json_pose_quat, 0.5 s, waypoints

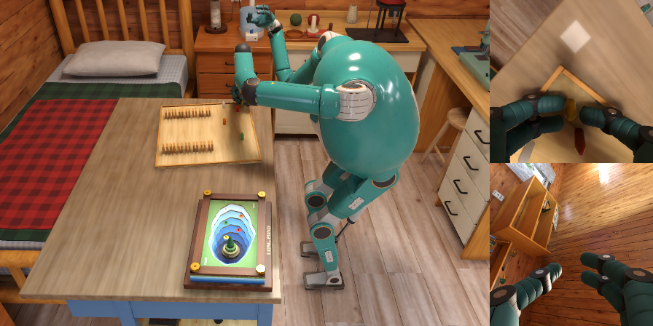R 381 -382 1189, 40 73 56, -88 12 47, 20, tips 0 -20 145, 12 18 147, -12 18 147. L 425 -181 863, 0 0 -100, -70 72 0, 14, tips 0 17 129, 12 -15 131, -12 -15 130. Base. Camera 375 1360 1765, 2 -78 -62, -100 -3 0
{"right": {"position": [0.381, -0.382, 1.189], "rotation": [0.592, -0.110, 0.458, 0.654], "gripper": 0.020, "thumb": [0.000, -0.020, 0.145], "index": [0.012, 0.018, 0.147], "middle": [-0.012, 0.018, 0.147]}, "left": {"position": [0.425, -0.181, 0.863], "rotation": [0.000, -0.376, 0.927, 0.001], "gripper": 0.014, "thumb": [0.000, 0.017, 0.129], "index": [0.012, -0.015, 0.131], "middle": [-0.012, -0.015, 0.130]}, "base": [0.000, 0.000, 0.000]}

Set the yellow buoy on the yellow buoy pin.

{"right": {"gripper": 0.021}, "left": {"position": [0.425, -0.181, 0.860], "gripper": 0.005, "thumb": [0.000, 0.012, 0.129], "index": [0.012, -0.010, 0.131], "middle": [-0.012, -0.010, 0.130]}}
